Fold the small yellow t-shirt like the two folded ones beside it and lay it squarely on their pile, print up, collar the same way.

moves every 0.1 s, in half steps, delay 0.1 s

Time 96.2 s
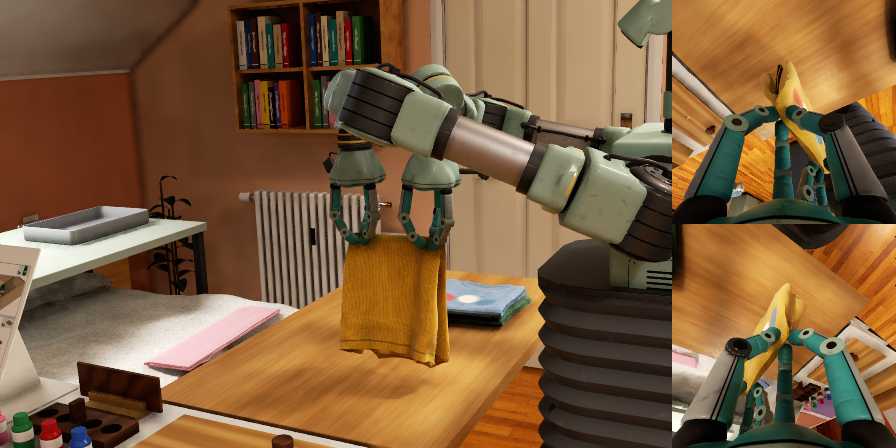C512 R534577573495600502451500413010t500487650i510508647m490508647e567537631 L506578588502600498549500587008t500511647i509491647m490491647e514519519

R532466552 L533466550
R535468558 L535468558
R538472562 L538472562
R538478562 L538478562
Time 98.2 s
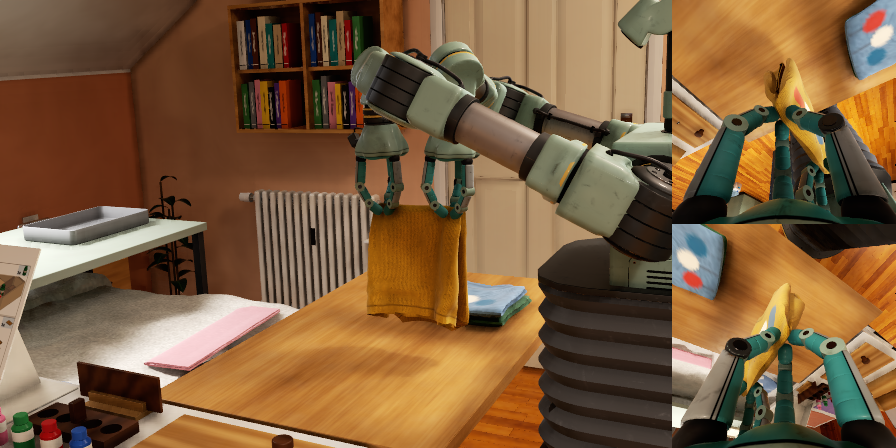C512 R545570593495600502451500413010t500487650i510508647m490508647e580531649 L518570608502600499549500587008t500511647i509491647m490491647e524515539

R501498498 L502498497
hold
hold
hold
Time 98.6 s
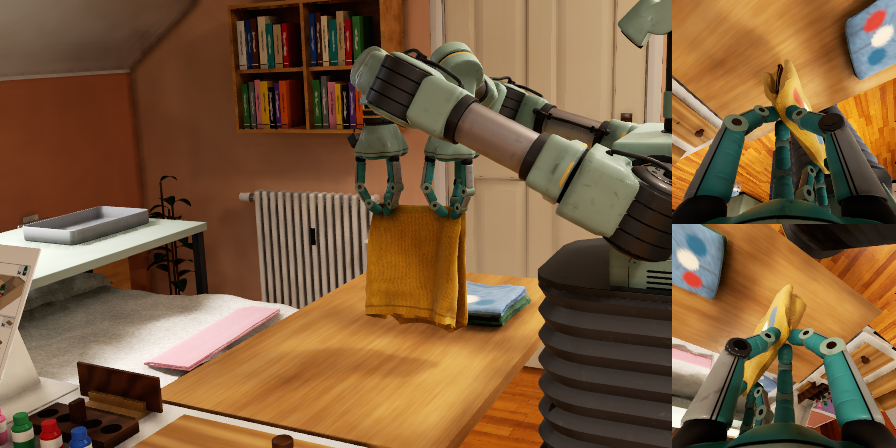C512 R545570593495600502451500413010t500487650i510508647m490508647e580531649 L518570608502600499549500587008t500511647i509491647m490491647e524515539

hold
hold
hold
R505496503 L505496503
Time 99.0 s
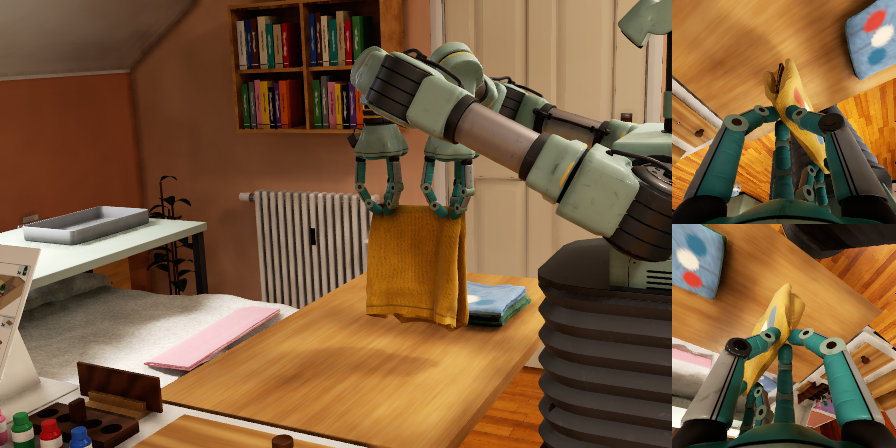C512 R545570593495600502451500413010t500487650i510508647m490508647e580531649 L518570608502600499549500587008t500511647i509491647m490491647e524515539

R508494510 L510494511
R516492524 L518492525
R524488538 L526488539
R534486553 L532486552
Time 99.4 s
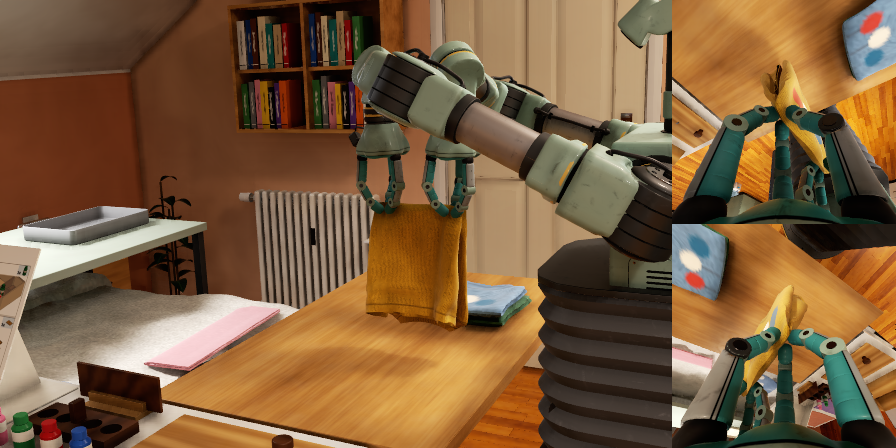C512 R546569595495600502451500413010t500487650i510508647m490508647e581531650 L519570610502600499549500587008t500511647i509491647m490491647e525515540

R539484560 L537484559
R538484562 L537484559
R535484555 L535484555
R526486543 L528486542
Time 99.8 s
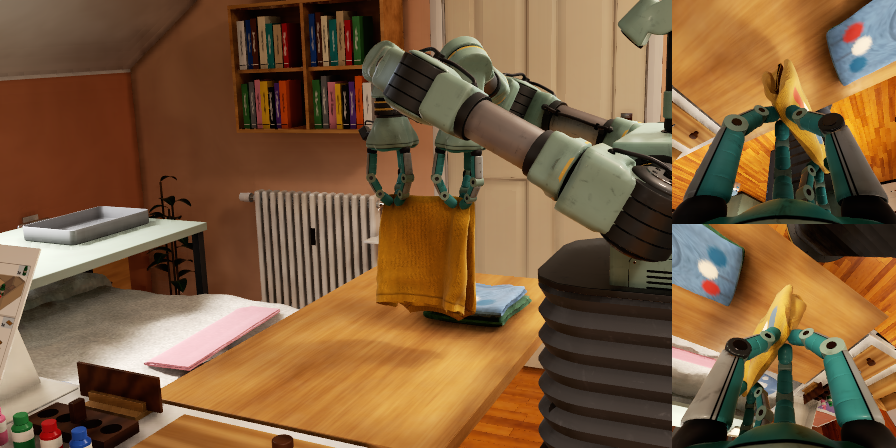C512 R552567605495600502451500413010t500487650i510508647m490508647e591530659 L525568620502600498549501587008t500511647i509491647m490491647e533515551

R519490527 L520490528
R511494513 L512494514
L505496503
R503496499
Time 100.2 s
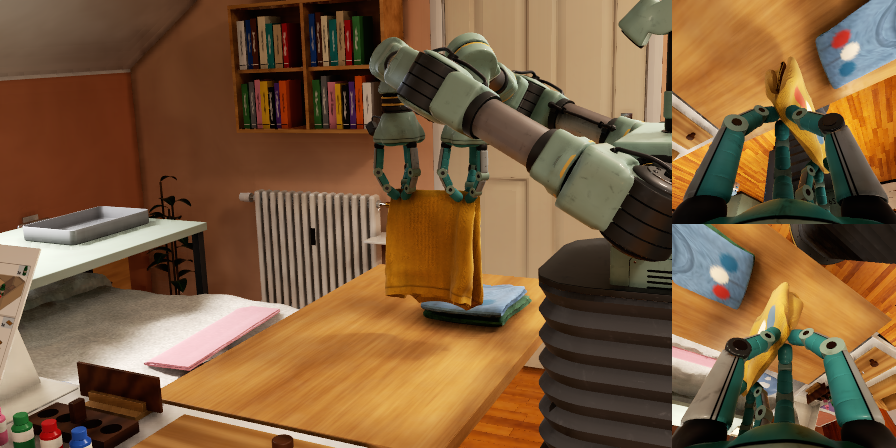C512 R555566609495600502451500413010t500487650i510508647m490508647e594529662 L527567625502600498549501587008t500511647i509491647m490491647e536515555

hold
hold
hold
hold
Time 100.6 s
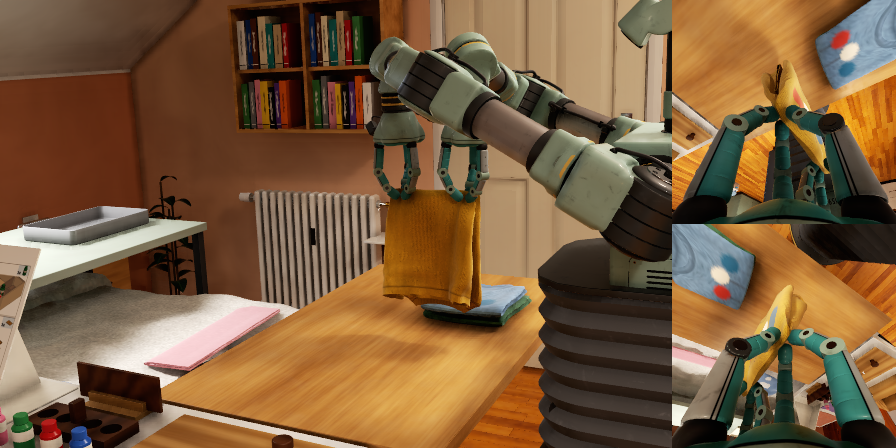C512 R555566609495600502451500413010t500487650i510508647m490508647e595529662 L527567625502600498549500587008t500511647i509491647m490491647e537515556

B500499500
B500494500
B500485500
B500474500
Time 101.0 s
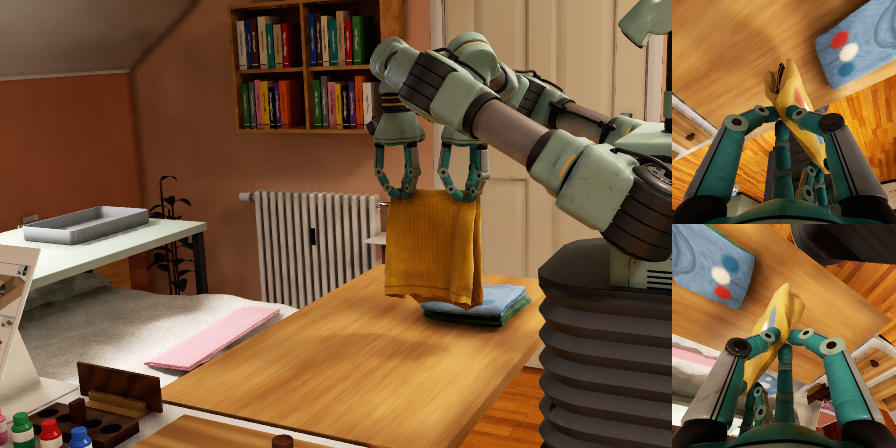C512 R555566610496600503451500413010t500487650i510508647m490508647e596529664 L528567626502600499549500587008t500511647i509491647m490491647e538515558

B500464500
B500456500
B500448500
B500442501
